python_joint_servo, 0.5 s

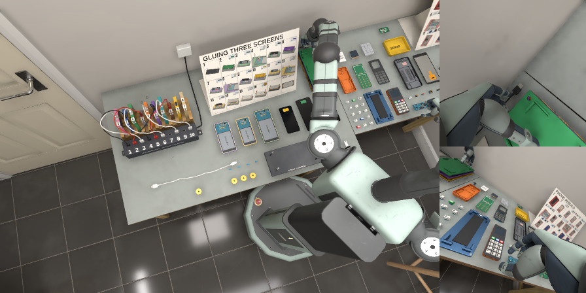R joints 121 2 22 77 -9 -20 -28, 597 -1 118, -12 12 -98, 74 67 -1, 11, tips 12 23 104, 13 56 105, 5 36 62, -8 34 55. L joints 115 43 6 58 30 -32 3, 517 551 39, -13 -37 -92, -42 -82 39, 61, tips 12 11 103, 13 -89 104, 5 -36 62, -8 -34 55. Torso joints 697. Base. Camera -374 275 1253, 20 18 -96, 72 -69 2
right.servo_j([2.118, 0.027, 0.381, 1.350, -0.155, -0.343, -0.485])
right.gripper.move(0.011)
right.move_thumb(0.012, 0.023, 0.104)
right.move_index(0.013, 0.056, 0.105)
right.move_middle(0.005, 0.036, 0.062)
right.move_ring(-0.008, 0.034, 0.055)
left.servo_j([2.015, 0.748, 0.098, 1.019, 0.529, -0.560, 0.051])
left.gripper.move(0.061)
left.move_thumb(0.012, 0.011, 0.103)
left.move_index(0.013, -0.089, 0.104)
left.move_middle(0.005, -0.036, 0.062)
left.move_ring(-0.008, -0.034, 0.055)
torso.move(0.697)
base.move(0.000, 0.000, 0.000)

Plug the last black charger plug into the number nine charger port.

right.move_middle(0.005, 0.036, 0.063)
left.servo_j([1.995, 0.747, 0.107, 1.013, 0.520, -0.554, 0.059])
left.move_thumb(0.012, 0.010, 0.103)
left.move_index(0.013, -0.090, 0.104)
